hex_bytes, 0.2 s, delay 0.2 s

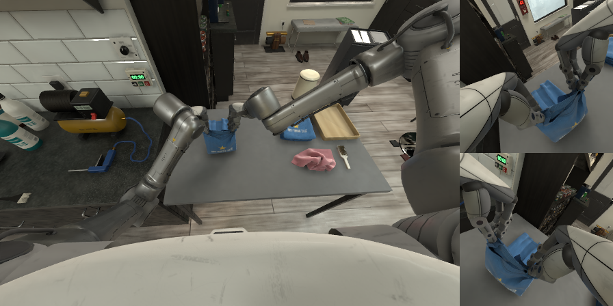R 9 501 455, -19 98 -7, -33 0 94, 0, tips 17 41 135, 27 53 135, 7 55 136, -11 51 131. L -99 500 441, 21 98 -2, -9 0 -100, 0, tips 17 -41 135, 18 -55 136, 7 -55 135, -11 -52 132. Base. Camera 682, 0 84 54, 100 0 0

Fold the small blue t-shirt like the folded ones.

79A98F84F85781081AFFF80080080080080080080080080080080080079667184A7C18157DFFFF800800800800800800800800800800800800800800800
